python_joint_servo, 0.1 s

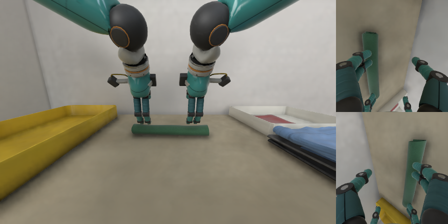R joints 130 52 -107 114 55 -65 -76, 589 -76 94, 65 0 -76, -76 0 -65, 90, tips 0 -54 145, 12 53 146, -12 53 146. L joints 129 52 -106 113 55 -65 -77, 593 74 93, 64 0 -77, 77 0 64, 90, tips 0 54 146, 12 -53 147, -12 -53 147. Torso joints 385. Base. Head 0 14. Camera 189 0 179, 97 0 -25, 0 -100 0
right.servo_j([2.277, 0.909, -1.874, 1.990, 0.958, -1.128, -1.322])
right.gripper.move(0.090)
right.move_thumb(0.000, -0.054, 0.145)
right.move_index(0.012, 0.053, 0.146)
right.move_middle(-0.012, 0.053, 0.146)
left.servo_j([2.254, 0.908, -1.849, 1.972, 0.958, -1.132, -1.346])
left.gripper.move(0.090)
left.move_thumb(0.000, 0.054, 0.146)
left.move_index(0.012, -0.053, 0.147)
left.move_middle(-0.012, -0.053, 0.147)
torso.move(0.385)
base.move(0.000, 0.000, 0.000)
head.move(0.002, 0.250)

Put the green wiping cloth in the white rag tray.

right.servo_j([2.283, 0.913, -1.870, 1.979, 1.001, -1.118, -1.352])
right.gripper.move(0.085)
right.move_thumb(0.000, -0.050, 0.145)
right.move_index(0.012, 0.048, 0.146)
right.move_middle(-0.012, 0.048, 0.146)
left.servo_j([2.262, 0.908, -1.842, 1.954, 1.016, -1.121, -1.385])
left.gripper.move(0.085)
left.move_thumb(0.000, 0.050, 0.146)
left.move_index(0.012, -0.049, 0.147)
left.move_middle(-0.012, -0.049, 0.147)
